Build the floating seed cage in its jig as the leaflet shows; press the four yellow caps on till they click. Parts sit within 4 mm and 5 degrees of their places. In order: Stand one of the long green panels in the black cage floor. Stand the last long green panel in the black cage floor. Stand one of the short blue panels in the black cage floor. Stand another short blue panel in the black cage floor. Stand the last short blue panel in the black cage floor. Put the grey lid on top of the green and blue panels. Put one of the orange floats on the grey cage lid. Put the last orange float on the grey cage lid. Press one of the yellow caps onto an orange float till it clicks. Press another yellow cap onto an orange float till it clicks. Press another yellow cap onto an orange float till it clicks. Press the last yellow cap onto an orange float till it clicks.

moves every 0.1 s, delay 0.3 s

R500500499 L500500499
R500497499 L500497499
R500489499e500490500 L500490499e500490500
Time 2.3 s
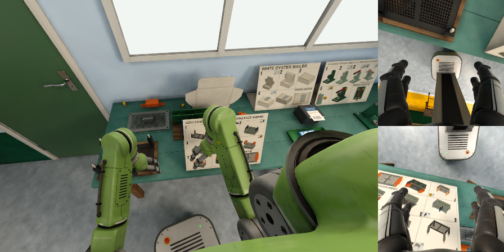C554 R522651314500600499404499472126t518426647i518574647m482574647r482426647e545616249 L451659301495600496592506538126t518574647i518426647m482426647r482574647e449623231 E480553

R500481499e500482500 L500481499e500482500
R500477499e500477500 L500476499e500477500
R500476499e500476500 L500476499e500477500
R501478499e500479500 L500478499e500479500
R501485499e500485500 L500485499e500483499
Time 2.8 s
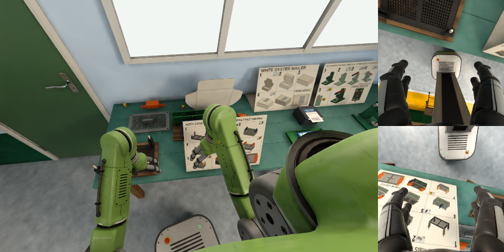C554 R521650314500600499404499472126t518426647i518574647m482574647r482426647e545616249 L451658300495600496592506538126t518574647i518426647m482426647r482574647e449624231 E480553

Re501492499 Le500492499
hold
L500499500
hold
R500499499
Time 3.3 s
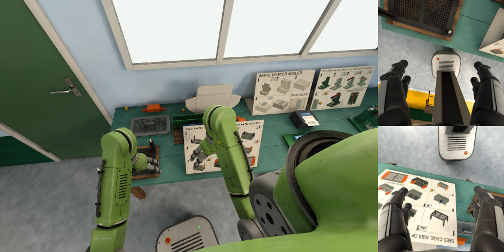C554 R522650314500600499404499472126t518426647i518574647m482574647r482426647e545615249 L451659300495600496592506538126t518574647i518426647m482426647r482574647e449623231 E480553

B501501499
B507506494
B516514486
B527523477
B537530470
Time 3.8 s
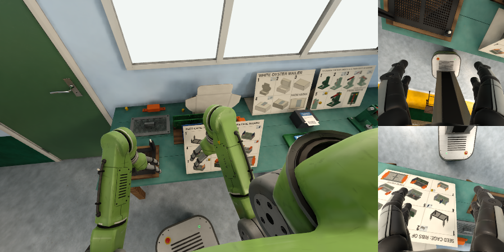C554 R521650314499600499404499472126t518426647i518574647m482574647r482426647e544615250 L450658301494600496592507538126t518574647i518426647m482426647r482574647e448623231 E480553

B544535464
B547538461
B547538461
L503499499 B544536463
B537530468
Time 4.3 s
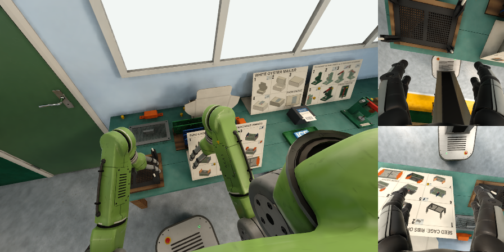C554 R521650314500600499404500472126t518426647i518574647m482574647r482426647e545615250 L451658301495600496592506538126t518574647i518426647m482426647r482574647e449623231 E480553

B529524476
R505499497 B519515484
B508507493
hold
hold
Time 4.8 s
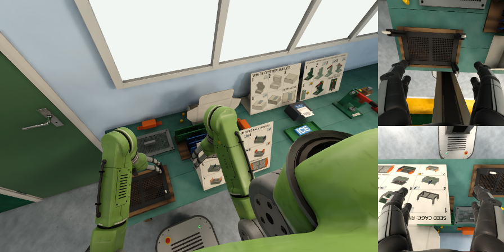C554 R523650313500600498404500472126t518426647i518574647m482574647r482426647e547615247 L452659300495600495592506538126t518574647i518426647m482426647r482574647e451622229 E480553

hold
hold
hold
hold
hold
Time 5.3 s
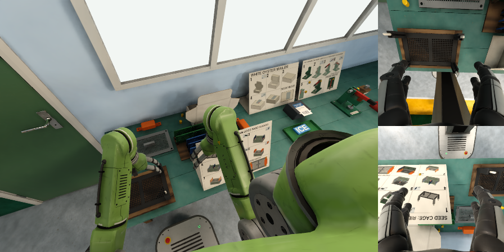C554 R521650314499600499404499472126t518426647i518574647m482574647r482426647e544615250 L451658301495600496592507538126t518574647i518426647m482426647r482574647e448623232 E480553

hold
hold
R500497502502500501500t500503500i500498500m500498500r500502500 L494499498500498500500
R496494509504499501500t500508500i500492500m500492500r500508500 L483499500500496500500e499495500
R488489521506496501500t500512500i500488500m500488500r500512500e494506518 L463498500500491500500e497493501
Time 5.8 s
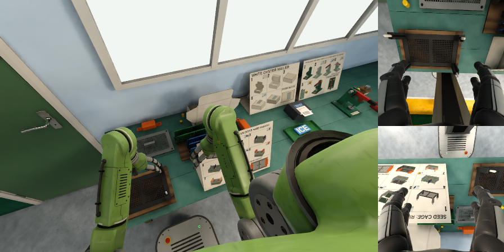C554 R522650314500600499404499472126t518426647i518574647m482574647r482426647e545615249 L451658300495600496592506538126t518574647i518426647m482426647r482574647e449623231 E480553

R481485533507492501500t500511500i500489500m500489500r500511500 L445497499500486500500
R476486542505488499500t500508500i500489500m500489500r500511500 L435498497500483500500
R475490546503483497500t500506500i500489500m500489500r500511500 L433498494500482501500
R476498547502478497500t500504500i500489500m500489500r500511500 L435498489500482501500
R480505546501474497500t500505500i500489500m500489500r500511500 L439497486500482502500
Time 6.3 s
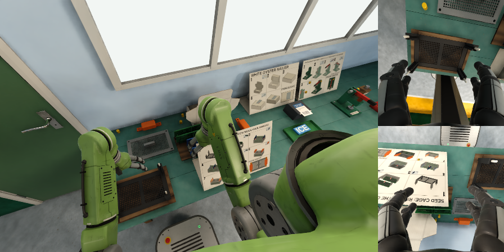C554 R515645328499600507408501461104t518440647i518560647m482560647r482440647e541616261 L430658301497600495583506555126t518574647i518426647m482426647r482574647e447620233 E480553

R485512545500471498500t500507500i500489500m500489500r500511500 L442497484500482502500
R490518543500469498500t500508500i500489500m500489500r500511500 L443497482500481501500
R495525539500468499500t500509500i500489500m500489500r500511500 L445497480500481501500
R499530535499467499500t500509500i500489500m500489500r500511500 L448497478500482502500
R504535531499466500500t500509500i500488500m500488500r500512500 L450497473499482502500
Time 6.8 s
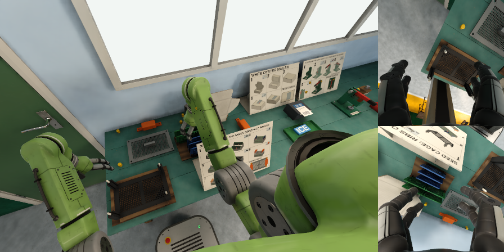C554 R507650353501600506437505422078t518449647i518544647m482544647r482456647e532614284 L398657294499600494560506580126t518574647i518426647m482426647r482574647e439619237 E480553

R508538528499467500500t500508500i500488500m500488500r500512500 L451496469499482501500
R512541525499468500500t500510500i500487500m500487500r500513500e501512520 L455496467500482501500e480492500
R514543523499469500500t500512500i500487500m500487500r500513500e501508511 L461496469500484501500e482494498
R512543520500472500500t500512500i500488500m500488500r500512500 L474497477500489501500
R508539517500477500500t500513499i500494499m500494499r500506499 L486498486500494501500
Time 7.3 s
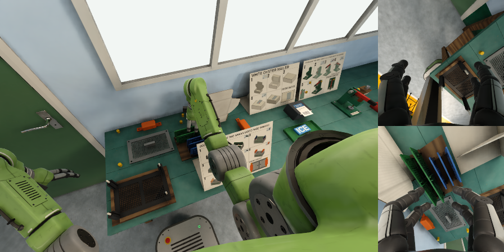C554 R510668371500600501493501400049t518463647i518527647m482527647r482473647e530617298 L372655281500600493530506595126t518574647i518426647m482426647r482574647e428616239 E480553

R503529512500486500500t500513499i500495499m500495499r500505499 L495500494500497501500
R499516507501494500500t500503499i500495498m500495498r500505498e498506508 L500499498e499500501
R499506502501498500500t500508497i500484494m500484494r500516494
R500501499t500503500i500500501m500500501r500501500
Rt500503501i500503502m500503502r500497502
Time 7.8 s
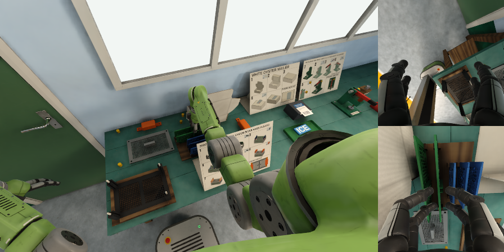C554 R513685380501600499527498404019t518481646i518515646m482515646r482485646e530618306 L364654275501600494519506598126t518574647i518426647m482426647r482574647e425615238 E480553

Rt500501502i500508503
Rt500503499i500495498m500495498r500504499
Rt500502500i500501500m500501500r500498500
hold
Rr500496501
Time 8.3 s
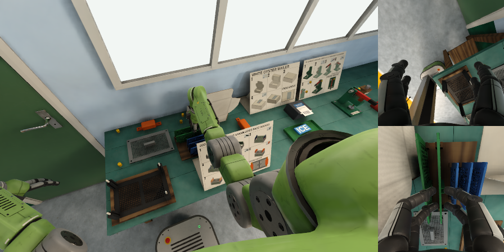C554 R513685381501600499527499404010t518485646i518512646m482511646r482488646e530618307 L364654275500600494519506598126t518574647i518426647m482426647r482574647e425615238 E480553

hold
R501499499
Ri500501500m500501500
hold
hold
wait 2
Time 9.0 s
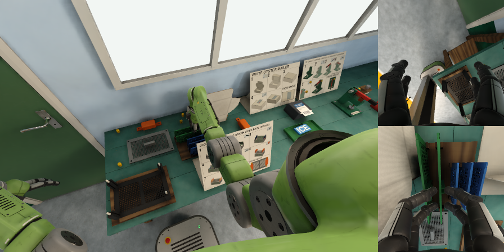C554 R513685381501600499527499404014t518485646i518515646m482515647r482485646e530618307 L364654275500600493519506598126t518574647i518426647m482426647r482574647e425615238 E480553

R502499499
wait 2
L501499499
hold
R500502499e499495502 L501499499
R500506500e499496502
R501513500
R501522499
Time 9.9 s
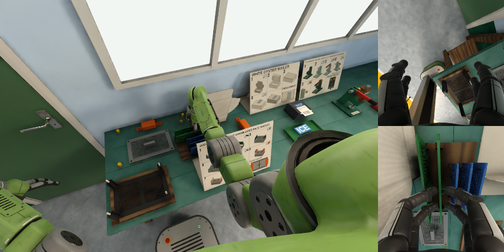C554 R513686381501600499527499404014t518485646i518515646m482515647r482485646e530618307 L364654275500600493519506598126t518574647i518426647m482426647r482574647e425615238 E480553

R501522500
R500516500501500500500
R500508499
hold
R501500499
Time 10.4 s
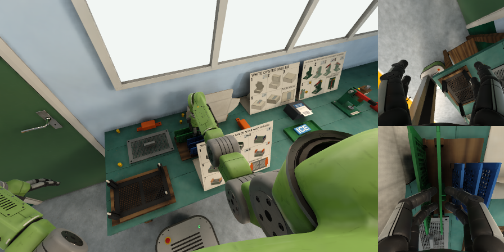C554 R513696381501600499527499404014t518485646i518515646m482515647r482485646e529620308 L364655275500600493519506598126t518574647i518426647m482426647r482574647e425615238 E480553

hold
R501500499
Rt500505500i500495500m500495500r500505500
hold
Rt500505500m500495500r500505500
Rt500505500i500495500m500495500r500505500
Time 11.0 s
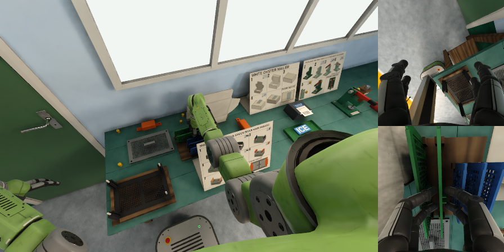C554 R513697381501600500527499404012t518486646i518514646m482514647r482486647e529621308 L364655275500600494519506598126t518574647i518426647m482426647r482574647e425615238 E480553

Rt500505500i500495500m500495500r500505500
Rt500499500i500499500m500499500r500502500
R501496499t500509496i500487494m500487494r500513494
R501490499t500518490i500475485m500474485r500525485
R501476499t500525485i500466478m500466477r500534477 L501499499
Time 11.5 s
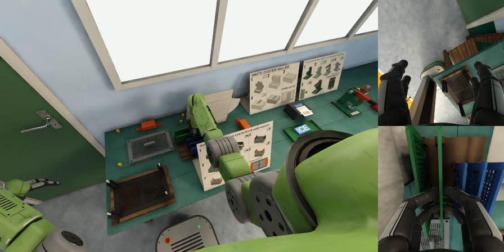C554 R513696381501600500527500404003t518491647i518510647m482510648r482491647e529621308 L364655275500600494519506598126t518574647i518426647m482426647r482574647e425615238 E480553

R501460499r500532479
R496448495i500468479m500467479
R486445487t500522487
R473447477
R460451467
